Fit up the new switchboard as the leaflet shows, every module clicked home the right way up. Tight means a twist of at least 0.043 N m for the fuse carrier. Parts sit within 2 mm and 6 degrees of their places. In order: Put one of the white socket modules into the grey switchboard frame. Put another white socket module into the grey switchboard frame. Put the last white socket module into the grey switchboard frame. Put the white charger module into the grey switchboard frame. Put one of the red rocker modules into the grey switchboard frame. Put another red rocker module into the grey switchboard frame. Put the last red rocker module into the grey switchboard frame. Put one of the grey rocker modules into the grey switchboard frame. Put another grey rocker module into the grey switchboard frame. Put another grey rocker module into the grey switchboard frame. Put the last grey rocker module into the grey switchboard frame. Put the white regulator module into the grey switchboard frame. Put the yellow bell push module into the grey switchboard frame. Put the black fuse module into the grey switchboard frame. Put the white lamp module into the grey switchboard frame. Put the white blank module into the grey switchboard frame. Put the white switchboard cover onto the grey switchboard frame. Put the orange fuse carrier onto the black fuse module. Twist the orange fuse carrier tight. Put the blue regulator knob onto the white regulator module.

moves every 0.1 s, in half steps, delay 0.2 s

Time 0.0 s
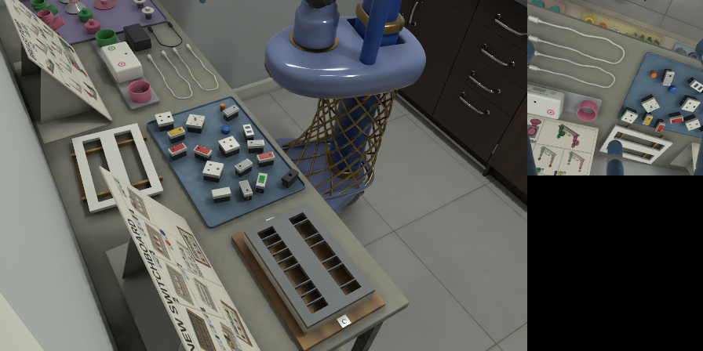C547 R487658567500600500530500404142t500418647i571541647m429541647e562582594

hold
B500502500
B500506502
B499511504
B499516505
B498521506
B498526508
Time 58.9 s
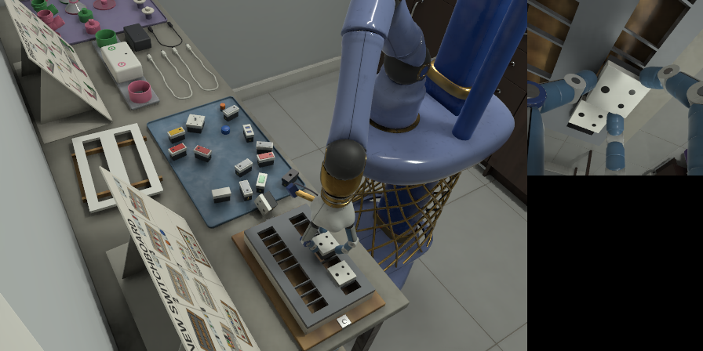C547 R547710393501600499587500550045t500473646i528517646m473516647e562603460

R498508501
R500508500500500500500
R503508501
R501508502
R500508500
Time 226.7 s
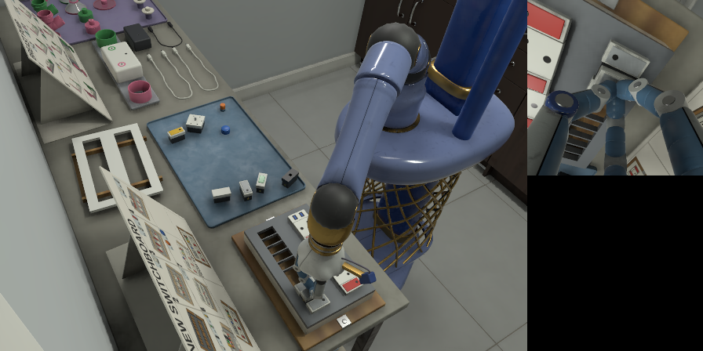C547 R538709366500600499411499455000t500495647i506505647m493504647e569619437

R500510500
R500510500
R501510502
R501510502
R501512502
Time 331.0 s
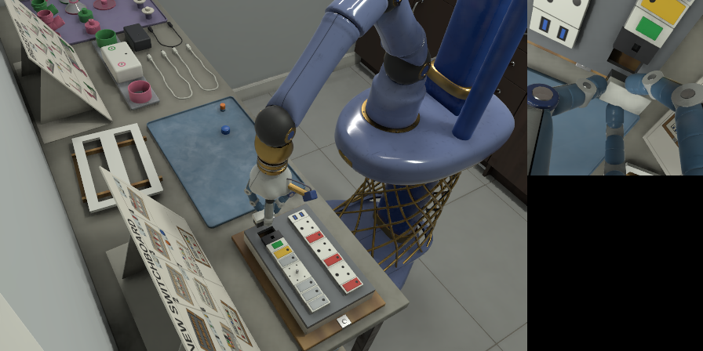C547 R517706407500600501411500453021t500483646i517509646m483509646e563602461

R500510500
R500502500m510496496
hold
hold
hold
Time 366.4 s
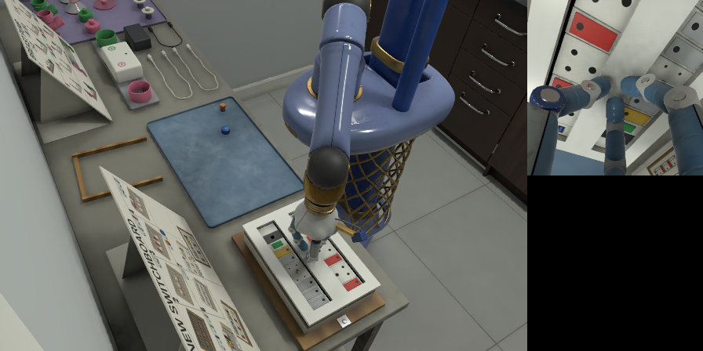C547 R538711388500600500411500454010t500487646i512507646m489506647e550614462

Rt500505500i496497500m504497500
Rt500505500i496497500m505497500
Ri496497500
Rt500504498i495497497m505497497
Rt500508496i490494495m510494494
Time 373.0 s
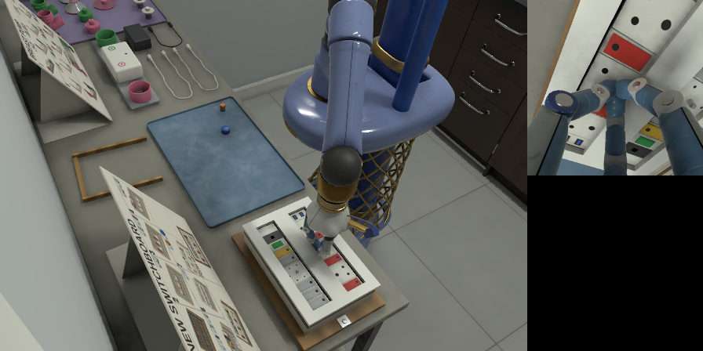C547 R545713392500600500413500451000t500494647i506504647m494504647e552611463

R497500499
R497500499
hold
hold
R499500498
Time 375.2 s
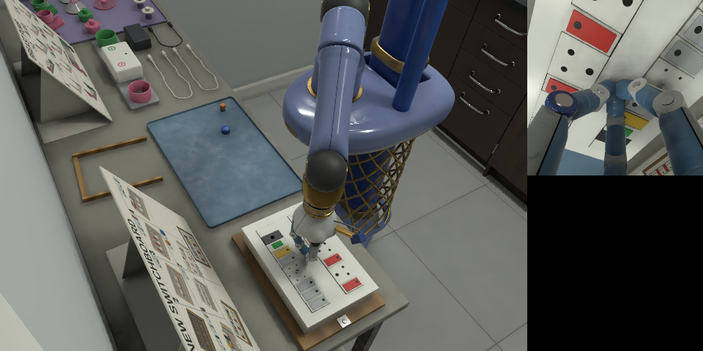C547 R537712388500600500413500451000t500494647i506504647m494504648e549615461

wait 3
R500502500
R500506500
R500508500
R500508500
R501506502
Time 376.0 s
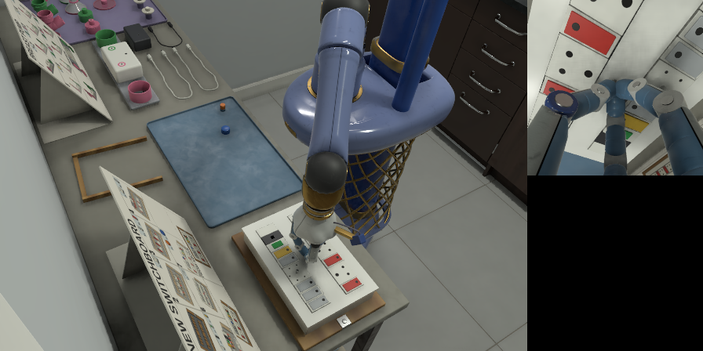C547 R538713388500600500413500451000t500494647i506504647m494504648e549615461

R501506502
R499510503
R499512503
R499514503
R499518503
R499520503
R499522503
R500502500
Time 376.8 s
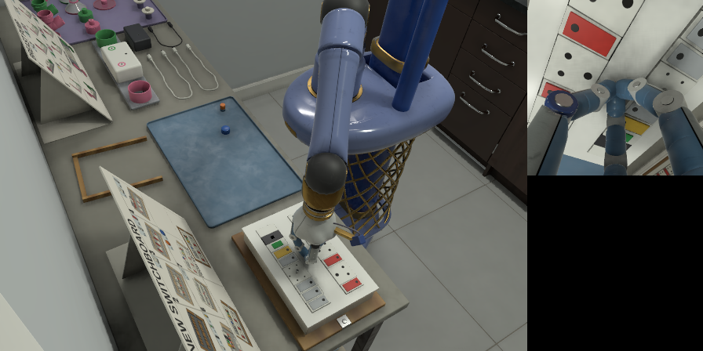C547 R538714388500600499413499451000t500494647i506504647m495504647e549615461

hold
R498502501
hold
hold
hold
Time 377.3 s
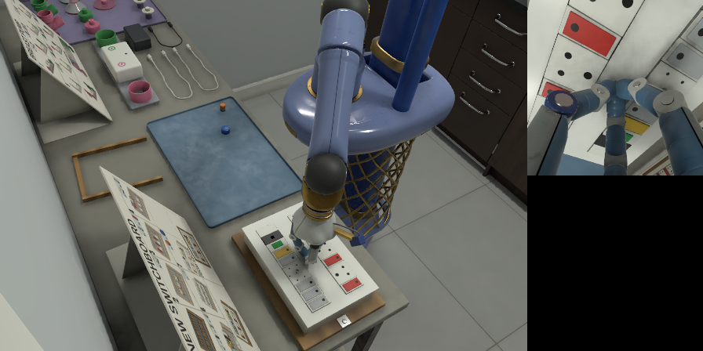C547 R537714388500600500413500451000t500494647i506504647m495504647e549616461

R500494504
R500484504
R499470507
R496460512
R489456526
R482460540
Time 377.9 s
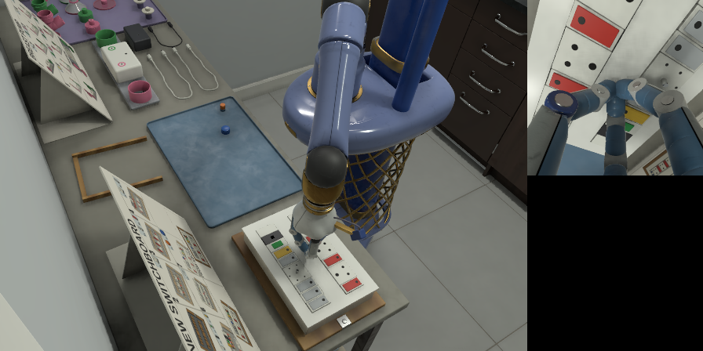C547 R537709389500600500413500451000t500494647i506504647m494504648e549613462

R478468546
R482476545
R490488528
R496496510
hold
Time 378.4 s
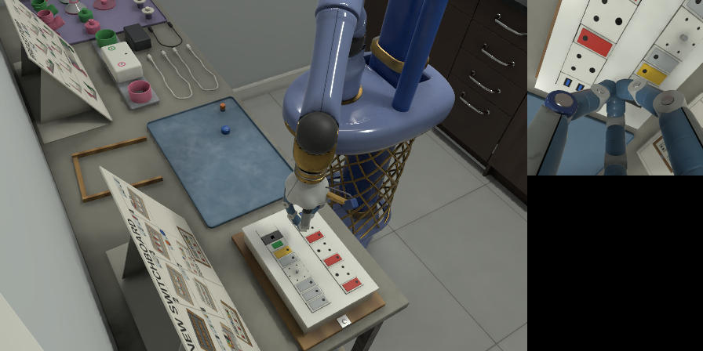C547 R533700400500600499413500451000t500494647i506504647m494504648e549604472

hold
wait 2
R502500499
hold
hold
R500500500
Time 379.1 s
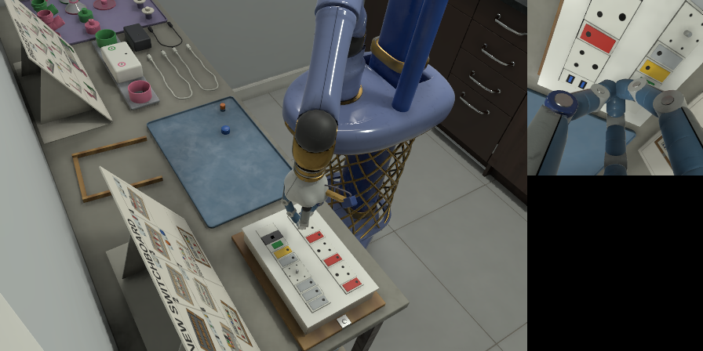C547 R533700400500600500413500451000t500494647i506504647m494504648e549603473

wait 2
Rt500506497i492495495m508494495
Rt500485505i510505504m490505504
Rt500458508i535520507m464520507
Rt500434502i552530504m448530504
Rt500442496i553531497m449529498
Rt500466494i536521493m466519494
Rt500483494i520512493m479512493
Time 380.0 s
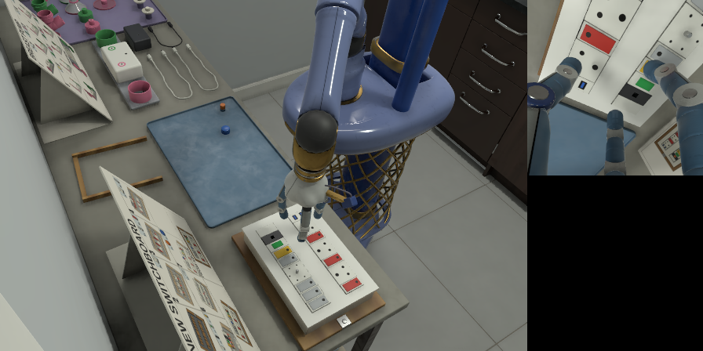C547 R533700400500600500413500451086t500444654i543524654m458525655e549603473

Rt500491496
hold
Rt500497499
hold
R497500508t500508501i496498500m504498500
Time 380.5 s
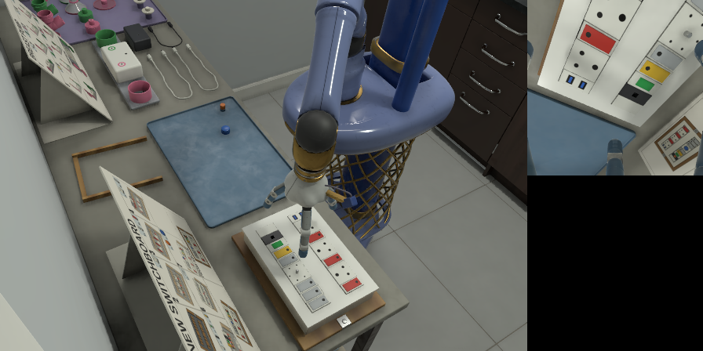C547 R533700400500600500413500451142t500417646i570541647m430540647e549603473

R490500522t500507501
R484500539t500511500i492495500m508495499
R479498559t500504500i499499500m501500500
R472498573t500504501i494496502m505497502
R466498584t500500499i498499500m501499500
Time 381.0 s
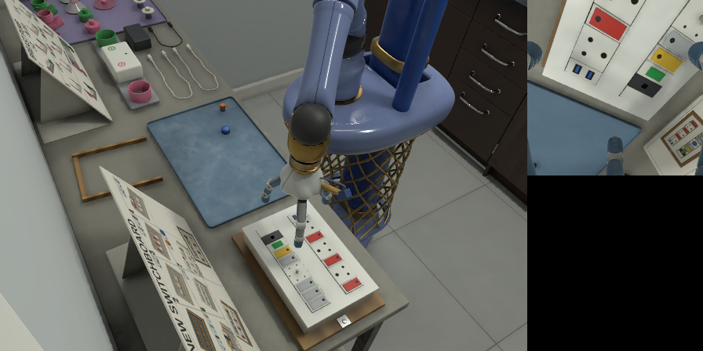C547 R530701406500600500413500451132t500426647i564537647m436537647e548601476

R464498589t500505499i493496499m507496499
R465498588t500509499i493496498m506496498
R465498588t500510500i492495499m507496499
R467500587t500508500i490494500m509495500
R467500587t500506500i489494500m510494500
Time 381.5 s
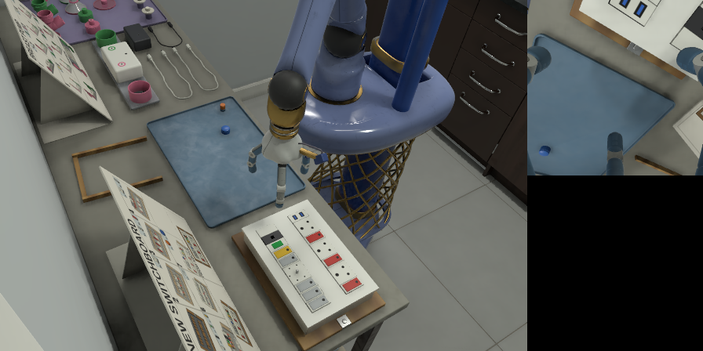C547 R521700430500600499413499451116t500434647i556533647m443533647e548592491

R465500586t500506500i491495500m510494500
R465502588t500506500i490494500m510494500
R466504590t500507500i496497500m509495500
R467504592t500508500i493496500m510494500
R466504590t500508500m504498500
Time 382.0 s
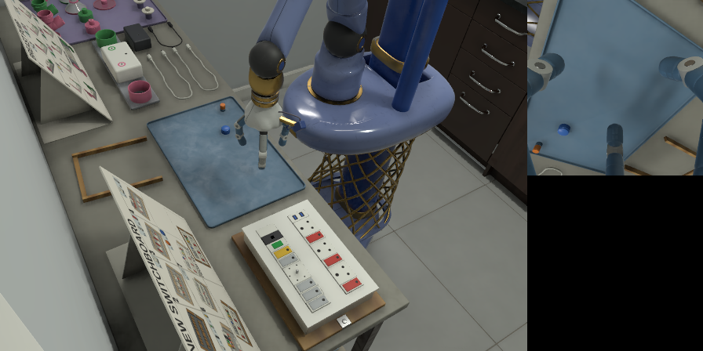C547 R512701455500600499413500451088t500444647i543525647m456525647e550586505

R465504588501500502500t500508500i491495500m507496500
R465504588t500511500i496498500
R465506588t500512500i493496500m509495500
R467508586t500512500m505497500
R467512587t500512500i491495500m508496500
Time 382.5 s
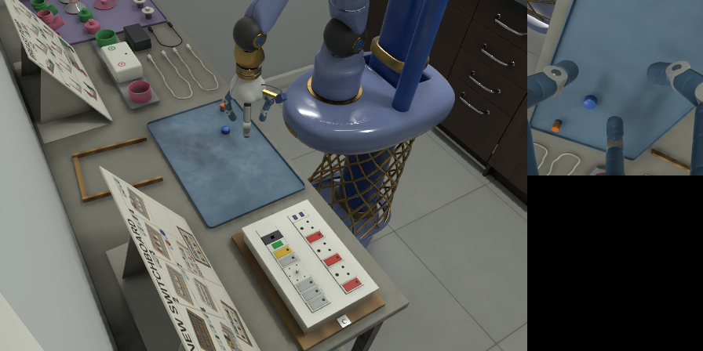C547 R503702480499600499413499451065t500458647i535520647m466520647e552584515

R466514590t500511500i490494500m505497500
R465518586t500512500i490494500m509495500
R462520585t500505500i494497500m505497500
R461524582t500505500i495497500m508495500
R464530580t500505500i495497500m505497500
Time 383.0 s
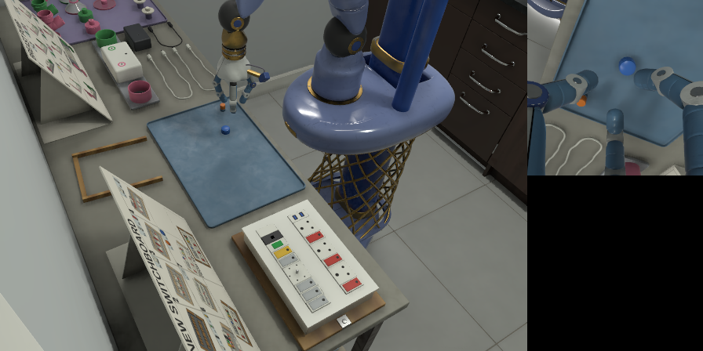C547 R493706505499600499413499451036t500476647i523513647m476514647e549584519

R470536569m505497500
R477538549t500502499i497499499m503498499
R485536530t500505498i493496497m508496497
R494530511t500501500i499499500m501499500
R499520503t500500501i500500501
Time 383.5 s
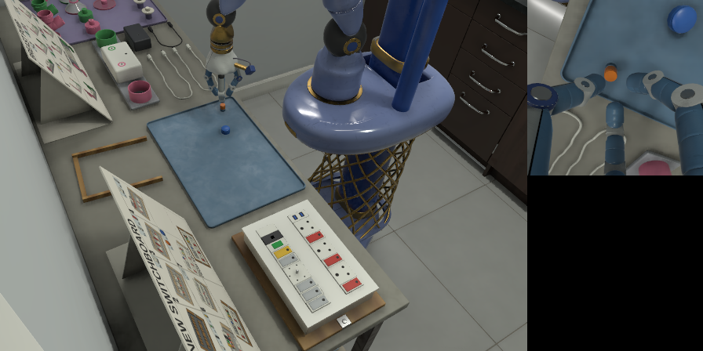C547 R485716523500600499413499451023t500481646i517510646m483510647e536588520

Rt500498501m498501501
hold
hold
R502504499502500499500t500497500i502501500m498502500
R502508499
R502512499
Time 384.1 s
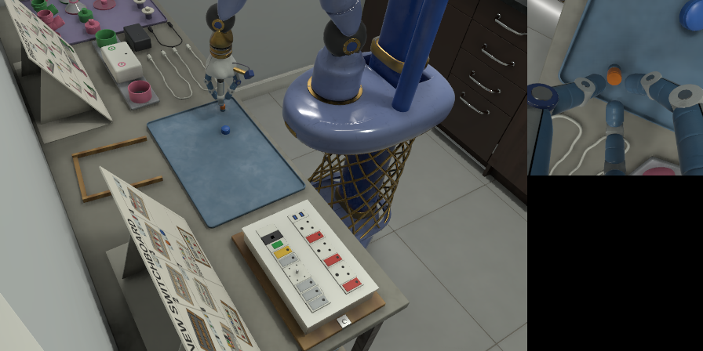C547 R485719524499600500413499451021t500481647i516509647m484509646e532589520

R503516501
R503516501
R502516499
R499514498
R500510500
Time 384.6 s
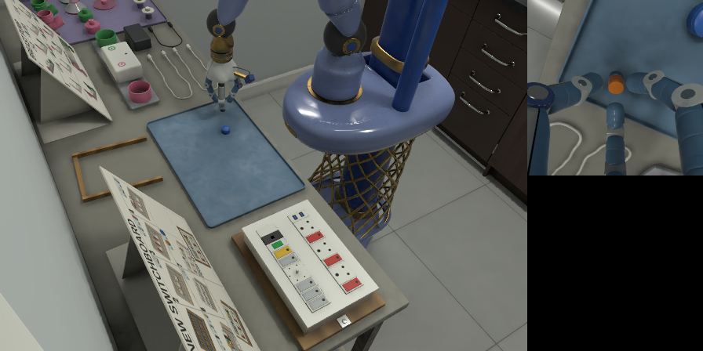C547 R486723524500600500413500451026t500479647i518510647m482511647e529591520

R500506500
R500504500
hold
hold
hold
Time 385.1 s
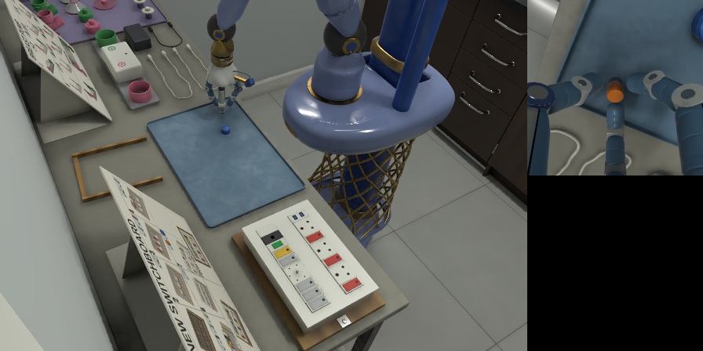C547 R486725523499600500413500451026t500479647i518510647m482511647e527592519

hold
R499498503t500503500i497498500m502498500
Rt500505500i495497500m504497500
R500500500t500505500
Rt500505500i495497500m504497500
Rt500505500i495497500m504498500
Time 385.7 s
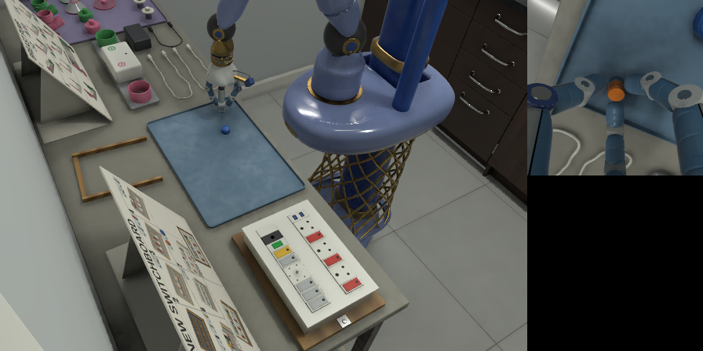C547 R486725524499600500413500451020t500482647i515509647m484509647e527592520

Rt500505500i495497500m505498500
Rt500501499i498499499m502499499
Rt500503498i494496496m506496497
Rt500507496i489494493m510494494
hold
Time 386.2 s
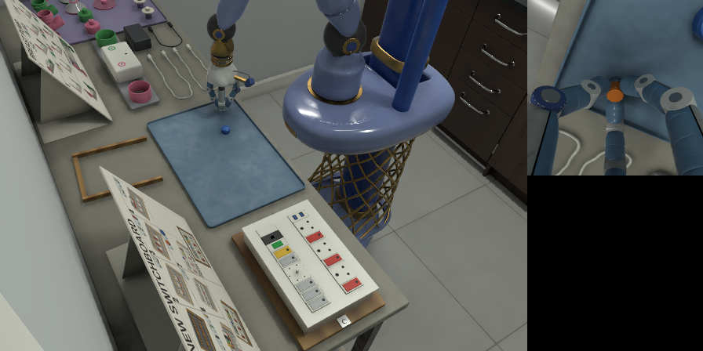C547 R486725524499600500413500451013t500486647i512507648m487508647e527592520

hold
R500498500i491495495
R500496500
R500492500
R500490500
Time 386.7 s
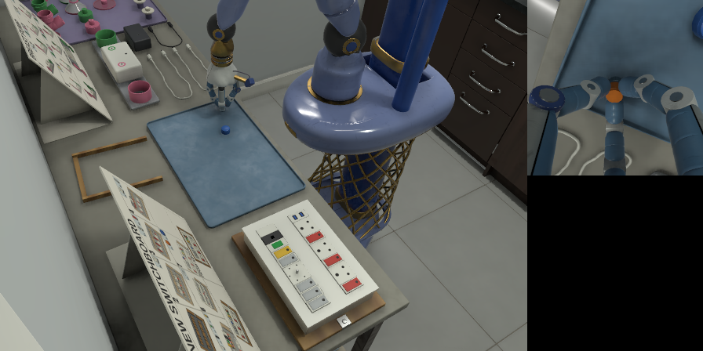C547 R486725524499600500413500451011t500487646i511506646m487507647e527592520

R500490500
R500490500
R500488500
R500488500
R500490500
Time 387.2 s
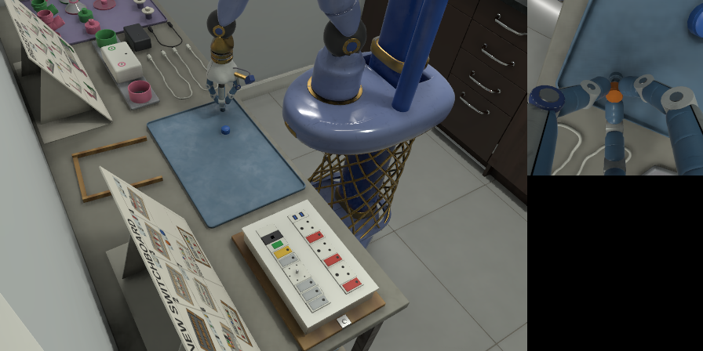C547 R486723524499600500413500451011t500486646i511506646m487507647e529591520

R500488500
R500490500
hold
hold
R501486497
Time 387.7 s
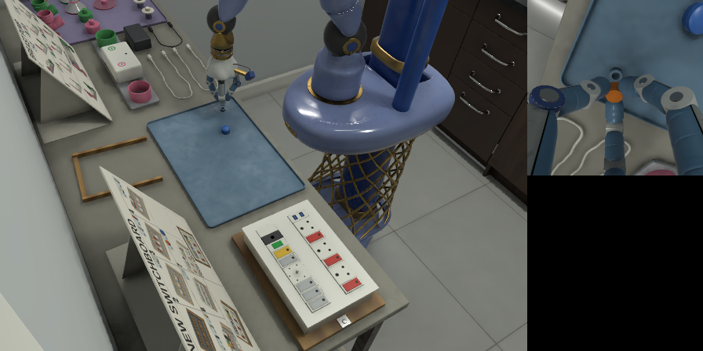C547 R486720524499600500413500451011t500486646i511506646m487507647e532590520

R503470492
R509460475
R514458455
R520462439i490496495
R522466428
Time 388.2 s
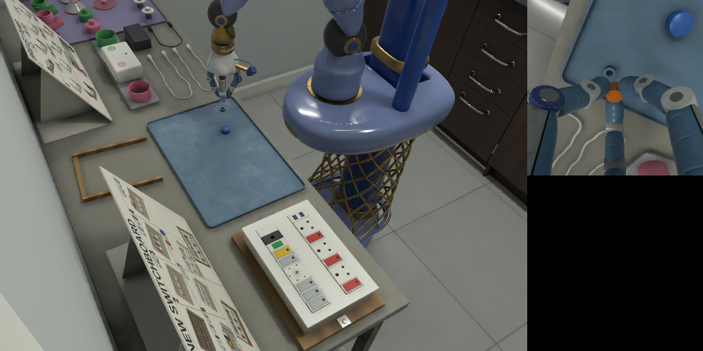C547 R487713520499600500413499451011t500486646i511506646m487507647e537587520

R521474422
R522482417
R521484415
R521486415
R522490417
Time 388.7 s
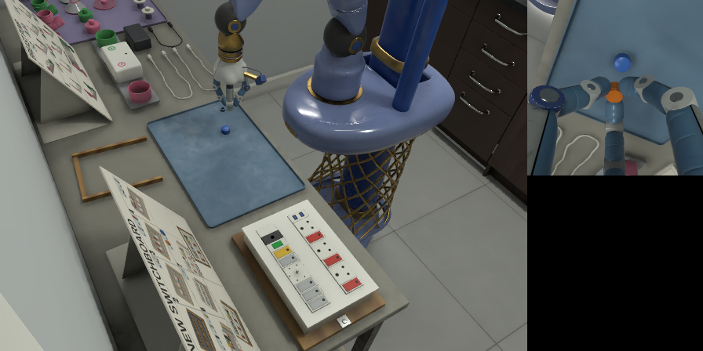C547 R493705498499600501413500451011t500487646i511506646m487506647e547585517

R524492418
R522494419
R521496420
R523496421
R525494420497498499500
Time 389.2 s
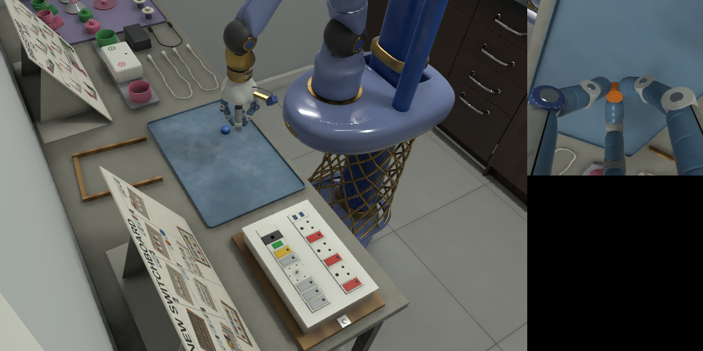C547 R499703475499600501413500451011t500487646i511506646m487506647e548585511

R524494418
R523496416i491496495m511495494
R525500416
R526502417
R523502416
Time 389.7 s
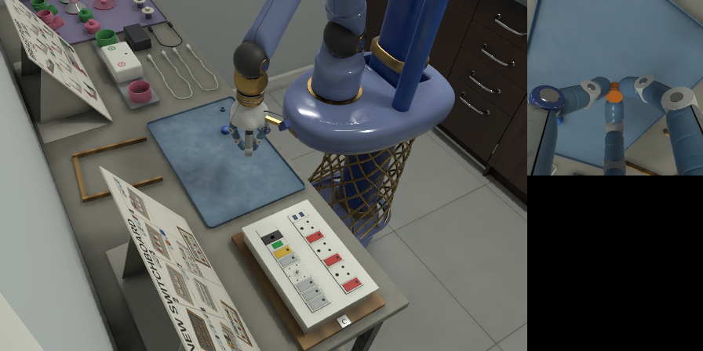C547 R505702452500600501413500450011t500487646i511506646m487506646e546588502

R523502415
R524502412
R525502414t500505497i491496496m509496495
R522504419t500506497i490496495m510496495
R521508420
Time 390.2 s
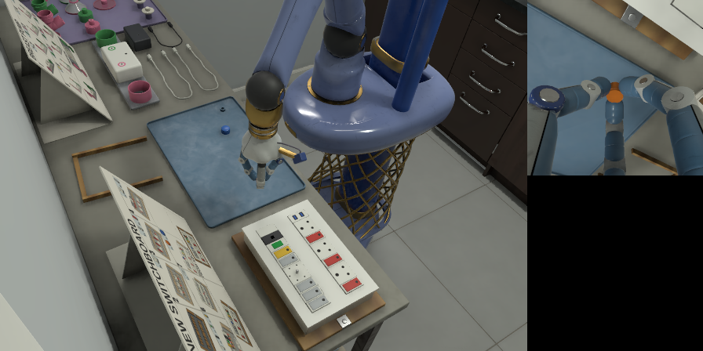C547 R512702428500600501413500450011t500487646i511506646m488506646e544594489

R520510418
R520512418
R517514432
R514518451
R508518473
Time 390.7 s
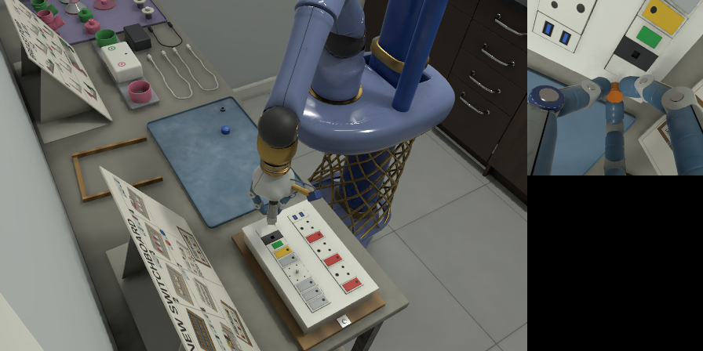C547 R518705405500600501413500450011t500487646i511506646m488507646e543604474

R505518487
R502510495
hold
hold
hold
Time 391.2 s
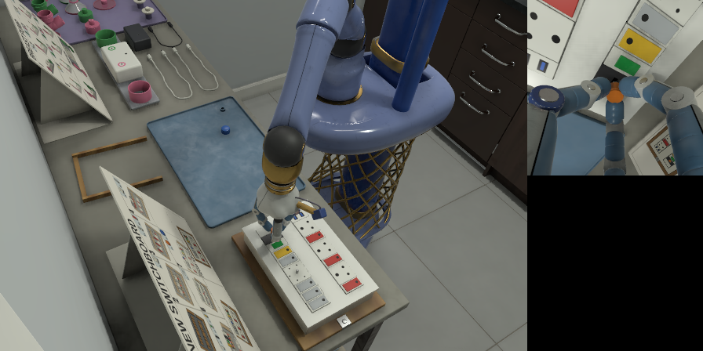C547 R520709399500600500413500450011t500487646i511506646m488507646e543609468

R496502502
R494504502
R495504504
R497506503
R499506503
R501506502
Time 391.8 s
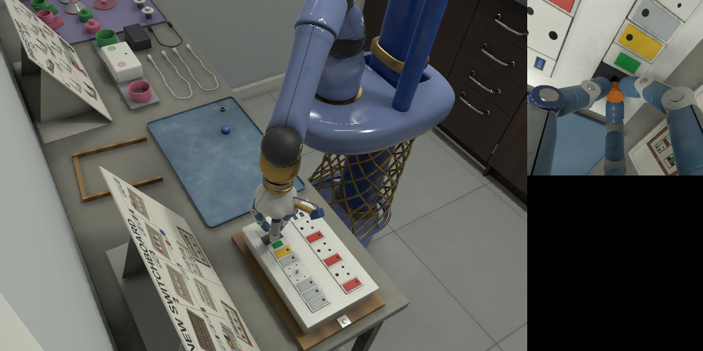C547 R519710400500600500413500450011t500487646i511506646m488507646e542609469

R500504500
R500502500
hold
hold
hold
R500500500
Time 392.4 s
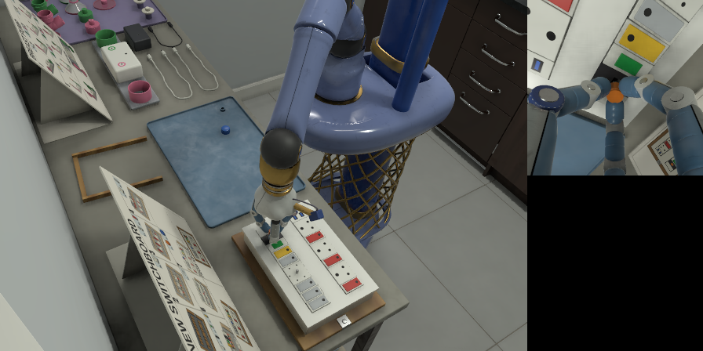C547 R519711400500600500413500450011t500487646i511506646m488507646e542610468

R501502497
hold
R500502500
R501502502
R500502500
R500502500
R500504500
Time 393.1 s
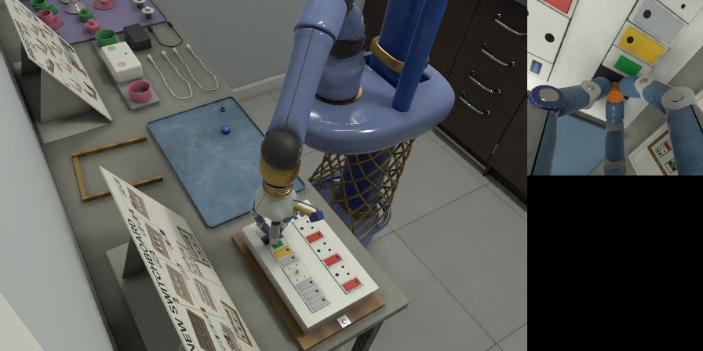C547 R519712400500600500413500450011t500487646i511506646m488507646e542610468

hold
R500502500
R500504500
R500504500
R500504500
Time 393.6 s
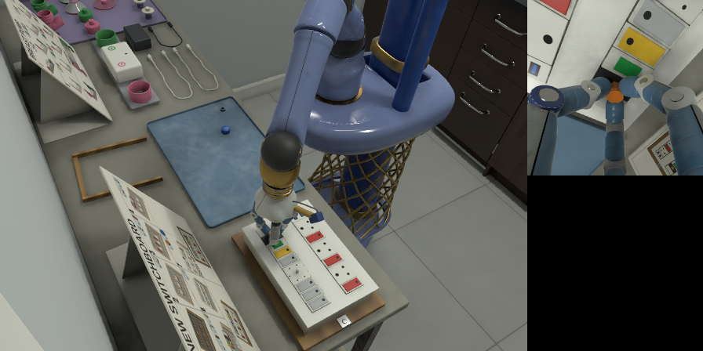C547 R519713400500600500413500450011t500487646i511506646m488507646e542610467

hold
R498502501t500503499i493498497m508498496
Ri492497496m508497496
R500502500t500504498i491497496m509497496
R500500500t500506497i489496495m510496495
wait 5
Rt500503498i494498497m506498497
Rt500501500i499500500m501500500
Rt500499500i501500500m499500500
Rt500498500i501501500m499501500
Rt500498500i502501500m498501500
Rt500497500i502502500m498502500
Rt500498500i503502500
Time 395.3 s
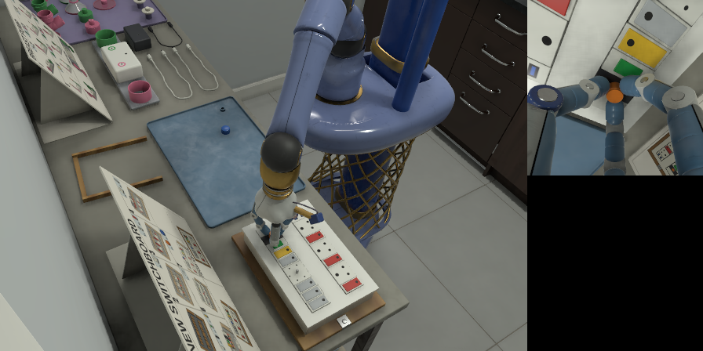C547 R519713400500600500413500450014t500485646i513507647m486507646e542611467

Rt500499500m499501500
hold
R500496500i503502501
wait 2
Rt500499500
hold
Rm499500500
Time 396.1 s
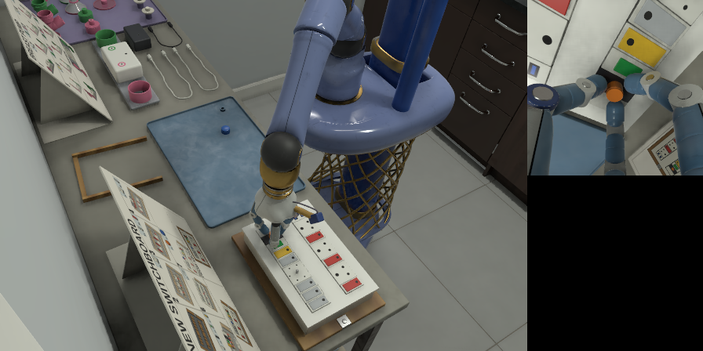C547 R519713400500600500413500450020t500482646i516509647m485509646e542610467

Rt500504500i495498500m504498500
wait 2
Rt500504500i495497499m504497500
Rt500501500i498499499m501499499
Rt500503498i494496497m505497497
Rt500506497i491495495m509495495
hold
Rt500505498i493496496m507496497
Rt500503498i494497497m505497497
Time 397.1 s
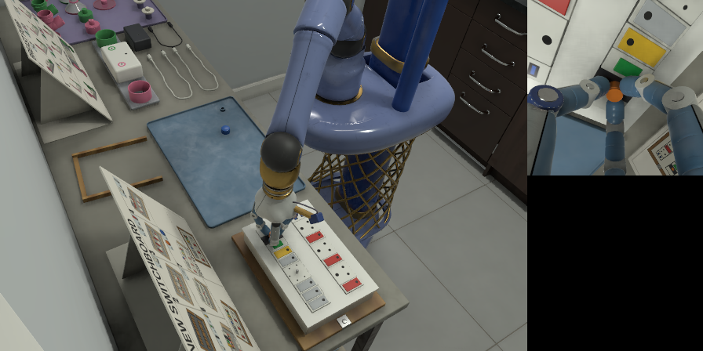C547 R519713400500600500413500450012t500486646i512506646m488507646e542610467

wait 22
R500498500500506500500
R500498500500518500500
R500498500500528500500
R500498500500530500500
R501498502500530500500
R501498502500530500500
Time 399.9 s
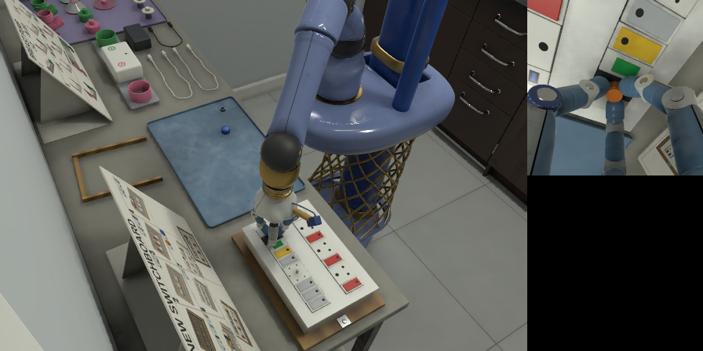C547 R519713400500600500408500461012t500485646i512506646m488507646e543610467

R500498500500530500500
R500498500500530500500
R500498500500530500500
R500498500500530500500
R501500502500530500500
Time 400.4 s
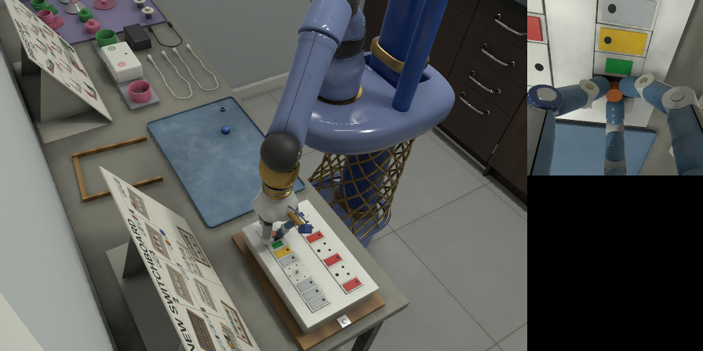C547 R518713400500600500401500490012t500486646i512506646m488507646e545610466

R501500502500530500500
R500498500500528500500
R500498500500528500500
R500498500500530500500
R500498500500530500500
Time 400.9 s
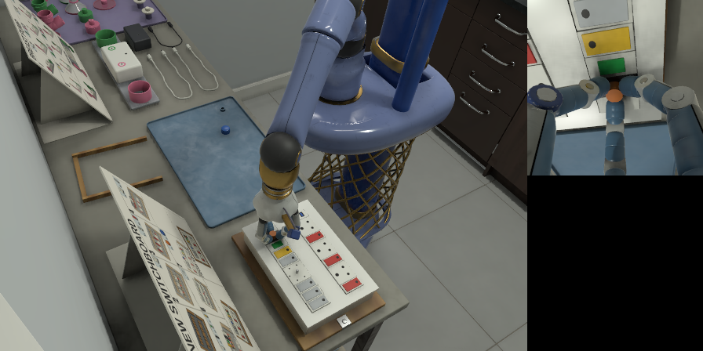C547 R518713400500600500402500518012t500486646i512506646m488507646e547611465

R501498502500530500500
R501498502500530500500
R500498500500524500500
hold
hold
